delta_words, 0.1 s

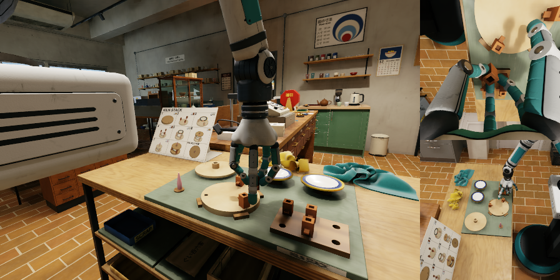R 99 200 439, 0 100 0, 100 0 7, 21, tips 0 -17 146, 90 -29 145, 11 16 146, -11 16 146, -89 -29 145. Base. Camera 325, -1 22 98, 100 4 0

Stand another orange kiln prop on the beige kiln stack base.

R left 14 away 12 ccw 9 close 15t500514492i500500500m495489494r505489494l500500500 B500500500
